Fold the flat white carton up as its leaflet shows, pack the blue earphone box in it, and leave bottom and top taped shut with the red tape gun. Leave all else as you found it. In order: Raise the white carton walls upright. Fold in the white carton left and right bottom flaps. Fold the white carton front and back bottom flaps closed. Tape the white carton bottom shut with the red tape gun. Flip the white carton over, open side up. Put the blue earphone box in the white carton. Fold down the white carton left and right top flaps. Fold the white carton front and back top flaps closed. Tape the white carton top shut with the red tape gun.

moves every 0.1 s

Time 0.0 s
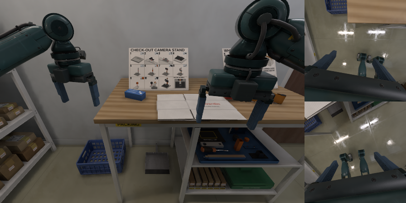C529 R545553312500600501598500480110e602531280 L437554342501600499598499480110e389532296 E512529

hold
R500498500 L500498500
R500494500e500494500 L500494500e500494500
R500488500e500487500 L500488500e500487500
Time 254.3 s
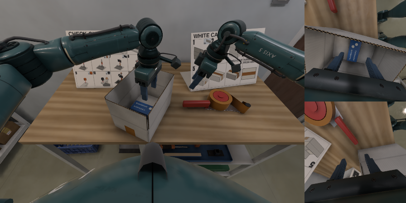C549 R541590353473596509463498407056e605549293 L496588339498600500457500410067e426540310 E500548

R497494521498503492500 L499471497499500500500
R497495520498503492500 L499475495
R496496518498503492500 L499480494
R494497516498502492500 L497487492
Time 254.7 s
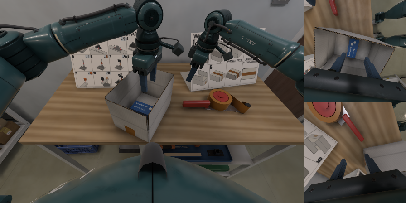C549 R539587362486599506458500409056e595545301 L496576337498600500457499410056e426535310 E500548

R492498514499501495500 L494493489
R492498512 L491497485
R492499510 L487499479e483497496
R489500509 L484499475500500501500
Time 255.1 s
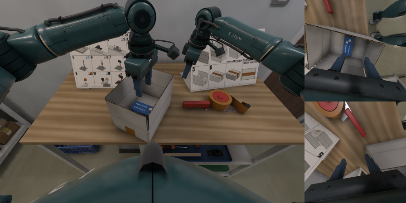C549 R535588367489599505458500409056e587544305 L491576329498600500457499410056e421536309 E500548

R487501509 L481500471e476495492
R488501508 L480501469500500501500e475490490
R487499508 L481500469
R485499508 L482500469500500501500
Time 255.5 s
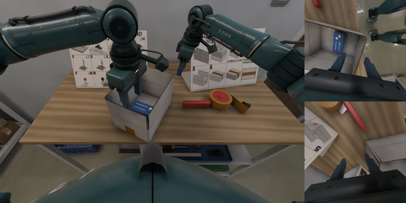C549 R529587371489599505458500409056e580542308 L482575315497600501457499410056e411531305 E500548

R483501508 L484500472500500501500
R481500509 L486500476
R475500512 L489504479e489498494
R469501514 L491508482
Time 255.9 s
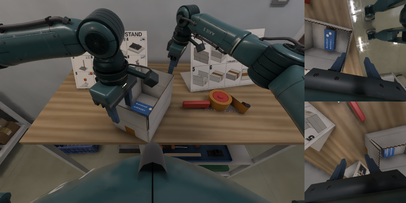C549 R519588376489599505458500409056e569542311 L477577305496600501457500410056e404532301 E500548

R468502513 L493513486
R472502510 L495516490
R483501505 L498515495
R493501500 L499514499
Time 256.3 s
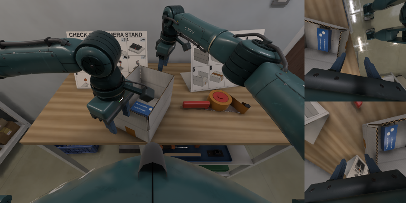C549 R509589379489599505458500409056e553540312 L475584301496600501457499410056e402535300 E500548

R498501497 L501514503
R500501495 L503513504
R500501497 L502508503
L501503501
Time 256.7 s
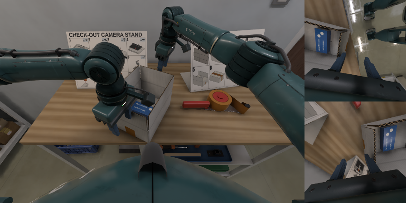C549 R509589378489599506458501409056e555540312 L476589302496600501457499410056e402538301 E500548

hold
hold
R498500497 L501500501
R497501495500501500500 L501500503
R497502494 L501501504501500501500
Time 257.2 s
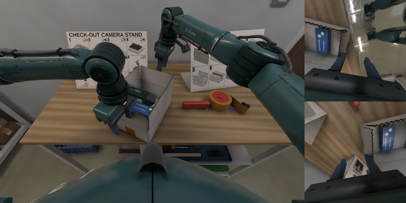C549 R508589376489599506457500410056e556541312 L476589303496600501457499410056e402538301 E500548

R497502494499500500500 L502502505
R496501493 L502502507
R495502491 L503503509
R495503489 L504503510
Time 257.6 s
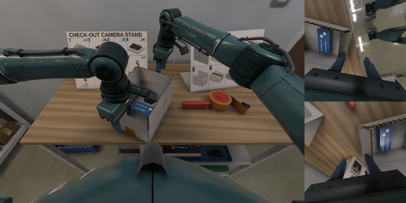C549 R507590373489599505457500410055e558542312 L477589306495600502457499410055e403539302 E500548

R495504488 L505504511
R494505488 L505504512
R494505489 L505505512
R494505489 L504506512
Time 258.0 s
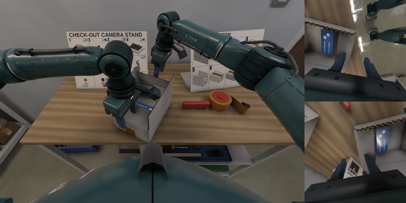C549 R505591369490599506457500410055e561543311 L479591310495600501457499410055e406540303 E500548

R495506490 L504506511
R495507490 L504507510
R495508489 L504508510
R495510490 L504508509
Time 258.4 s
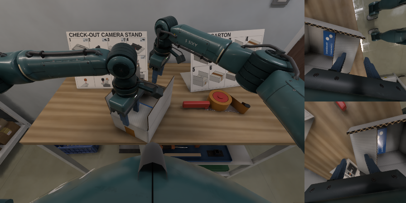C549 R503594365490599506457501410055e563545311 L481594314495600501457499410055e408541304 E500548

R496511492 L503508508
R497511494 L502509507
R497511495 L502510506
R498512496 L501511505
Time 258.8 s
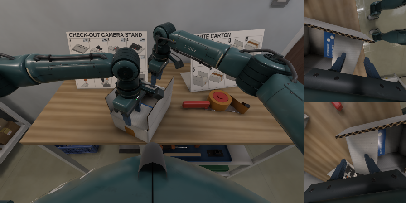C549 R502598363489599505457500410055e564548311 L482598316495600501457499410055e409543304 E500548

R498513497 L501512504
R499513499 L501512503
R499512500 L500512502
R500509501 L500509501
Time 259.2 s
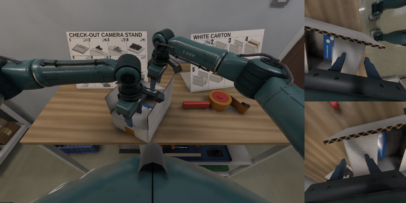C549 R501602362489599505457499410056e564550311 L483602318496600502457500410056e409546305 E500548

R500505501
hold
hold
R500507501 L500506501
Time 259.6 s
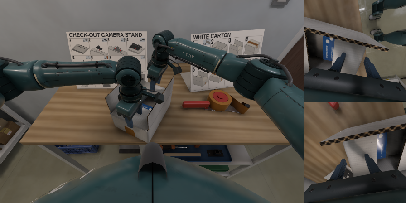C549 R501603362489599504457499410056e564550311 L483603318496600502457500410056e410546305 E500548

R500512501 L500511501
R500515501 L499513501e500503500
R500515501 L499514500
R500514500 L499514500
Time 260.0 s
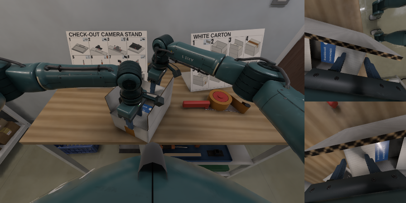C549 R501607362489599505457499410056e564552310 L483607318496600502457500410056e410547304 E500548

R500514500 L500513500
R501515500 L500513500
R501514500 L500513500
R501513501 L499514500
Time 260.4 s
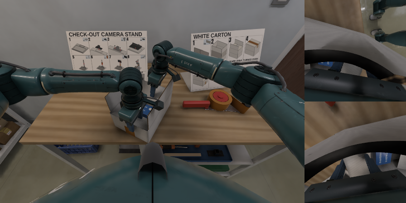C549 R501612361489599504457499410056e564554310 L483611318496600502457500410056e410549304 E500548

R500512501 L499513500
R500509500 L499509500
hold
L500502499
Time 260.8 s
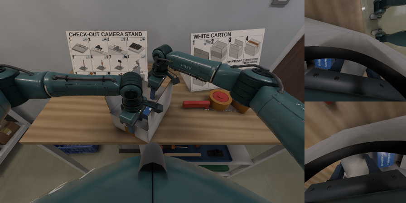C549 R501615361489599504457499410056e563556309 L483615318496600502457500410056e410551304 E500548

hold
R501501502501500500495 L500501499499500500495
R502501504 L499501497
R503501506500500499495 L497501495499500500495
R503500506500500499495 L497501494
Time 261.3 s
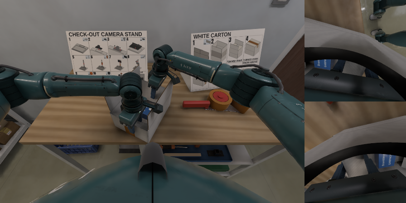C549 R501615362489599504457499410050e563556309 L482615317496600502457500410048e409551304 E500548

R502501505501500500495 L497501494500500501495
R503501506501501500495 L497501494
R503501507500500500495 L497500494499500500495
R503500507500500500495 L496500494
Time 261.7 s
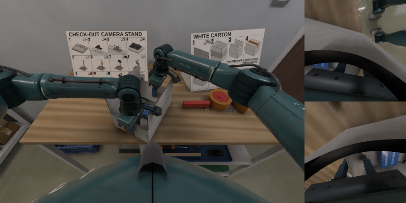C549 R502616364489599504457499410042e562556310 L481615315495600502457500410040e408551303 E500548

R503500506501500500495 L497500494499500500495
R502500504501500500495
R502499503501500500495 L499500498500500500495
R501499502501500500495
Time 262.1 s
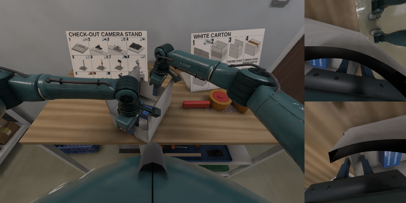C549 R503616366489599504457499410033e561556310 L480615314496600502457500410032e407551303 E500548

R501499501501500499495 L499500498499500501495
R501499501500500499495
R501499501500500500495 L500500499500499500495
R501499501501500500495
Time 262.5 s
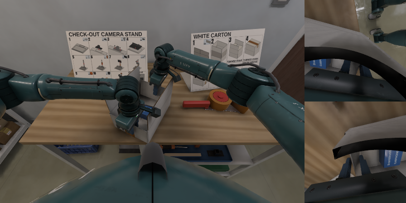C549 R503616366489599504457499410025e561555310 L480615313495600502458500409023e408551303 E500548

R501500501501500500495 L500500499499500500495
R501500502500500500495
R501499502500500500495 L500500499500500500495
R500499501501500500495
